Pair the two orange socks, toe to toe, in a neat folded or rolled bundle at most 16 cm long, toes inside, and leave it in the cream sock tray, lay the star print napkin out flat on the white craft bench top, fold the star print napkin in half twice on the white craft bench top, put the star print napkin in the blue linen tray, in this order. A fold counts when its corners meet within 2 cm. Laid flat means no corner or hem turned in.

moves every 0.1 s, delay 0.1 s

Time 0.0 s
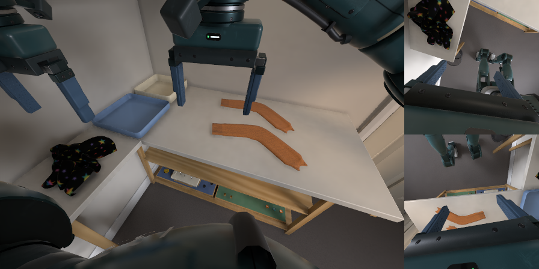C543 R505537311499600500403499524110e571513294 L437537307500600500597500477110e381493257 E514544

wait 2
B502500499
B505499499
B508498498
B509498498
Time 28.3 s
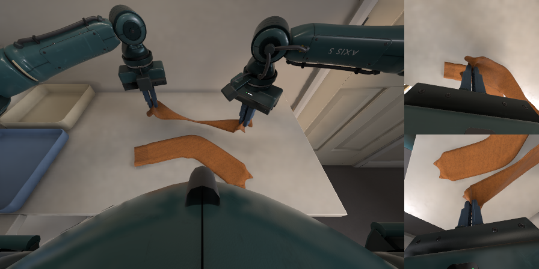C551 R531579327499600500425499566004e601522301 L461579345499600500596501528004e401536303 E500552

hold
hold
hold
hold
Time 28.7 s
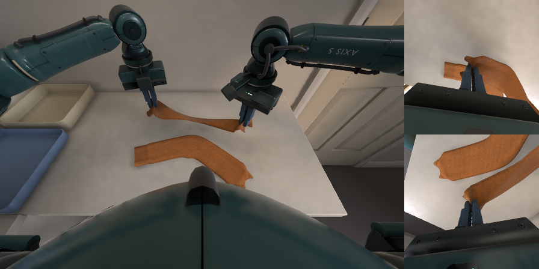C551 R531579327499600500425500566004e601522301 L461579346499600500596501528004e401536303 E500552

hold
hold
hold
hold
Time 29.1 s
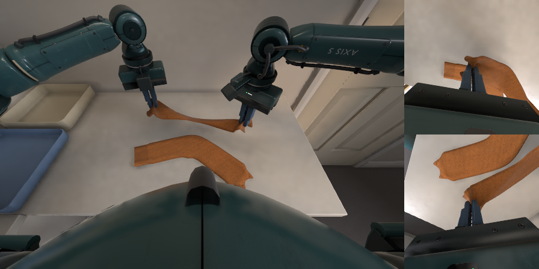C551 R531579327499600500425500566004e601522301 L461579346499600500596501528004e401536303 E500552

hold
hold
hold
hold
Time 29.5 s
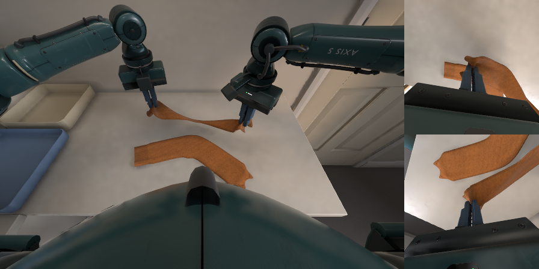C551 R531579327499600500425500566004e601522301 L461579346499600500596501528004e401536303 E500552

hold
hold
hold
hold
R499500493 L498501494
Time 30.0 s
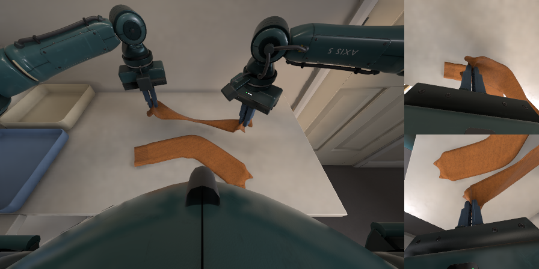C551 R531579327499600500425500566004e601522301 L461579346499600500596501528004e401536303 E500552

R498501487 L497502487
R496501484 L496502484
R496501484 L496502485
R496502485 L496503485
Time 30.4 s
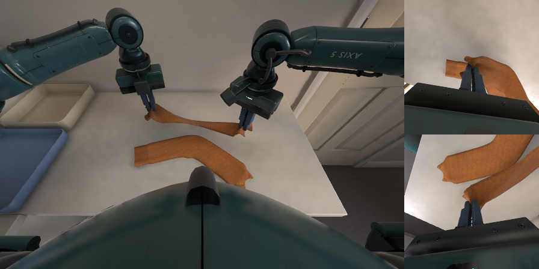C551 R530580323499600500425499566004e602522300 L460579341499600500596501528004e398536301 E500552

R496503486 L497504485
R496505486 L497504486
R496505486 L496505487
R497506487 L496507487
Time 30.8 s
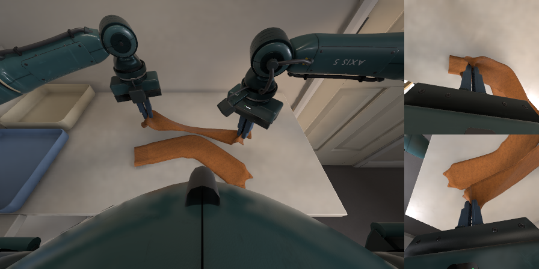C551 R528581316499600500425499566004e602522300 L459581335499600500596501528004e394537298 E500552

R497508487 L496510487
R497511488 L497512488
R498514489 L497514489
R498515490 L498515490
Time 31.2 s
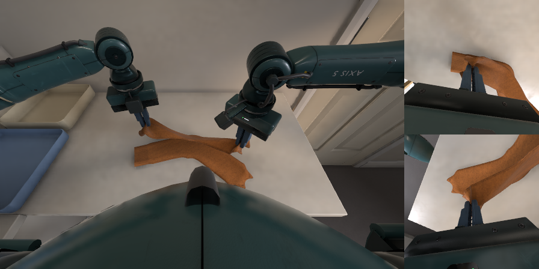C551 R527584311499600500425499566004e601524301 L457585330499600500596501528004e391539295 E500552

R497516491 L498516491
R498516491 L498515491
R498515491 L498514492
R498515492e497504502 L498515492
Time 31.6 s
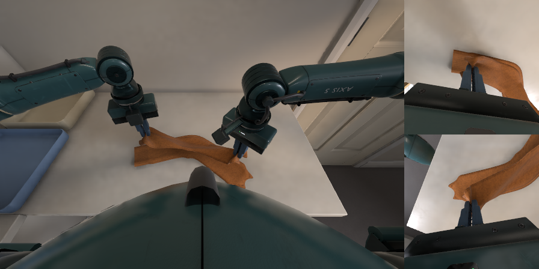C551 R526591307499600500424500566004e600527302 L456591326499600500596501528004e389542293 E500552

R498515493 L497516492
R499515494 L497515493
R499515493 L498515494
R499515495 L498515495
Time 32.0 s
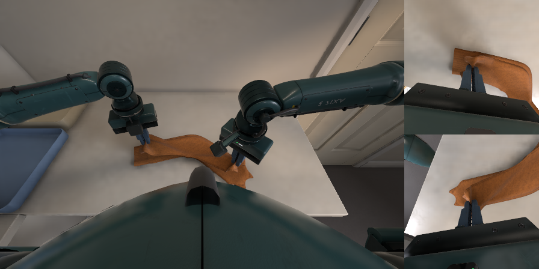C551 R525597304499600500425500566004e599529303 L455597322499600500596501527004e387545290 E500552

R499515496 L498515496
R499514497 L499515497
R499513498 L500514498
L500508499
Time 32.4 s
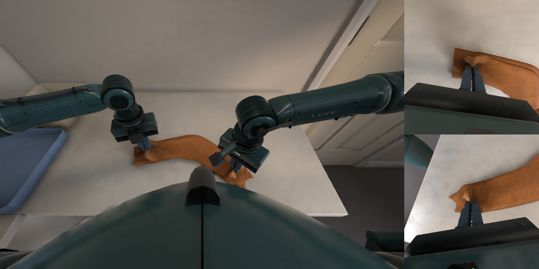C551 R525603302499600500424500566004e598533303 L454604320499600500596501528004e386547289 E500552

R500503500
L500500500
hold
hold
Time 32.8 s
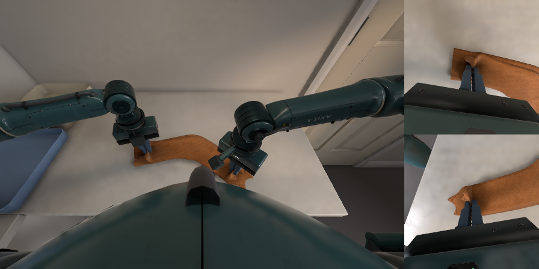C551 R525606302499600500425500566004e598534304 L454606320499600500596501528004e386548288 E500552

R502500498501500500540 L497500499500500500540
R504500496501500500540 L494500498500500500540
R506500495500500500540 L493501497500500500540e494495494
R506501495 L493501498
R505502495 L493500499
